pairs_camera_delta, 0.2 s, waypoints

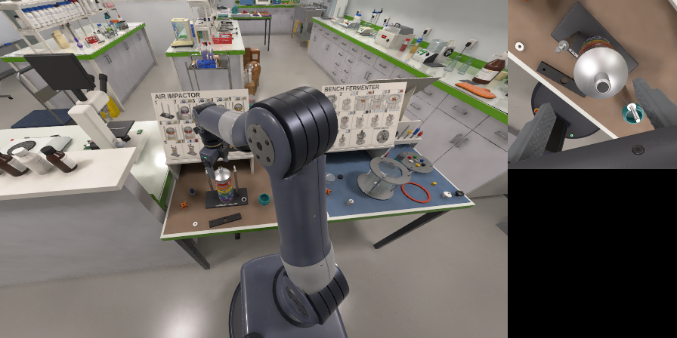R -135 -7 661, 0 66 76, 40 -69 60, 86. Base. Head -6 49. Camera 751, 0 -66 -75

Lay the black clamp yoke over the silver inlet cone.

position x=+10 y=+30 z=-26 rotation rx=+0.0 ry=-5.4 rz=-6.2 grip=-40 | base forward=+0 left=+0 turn_left=+0.0
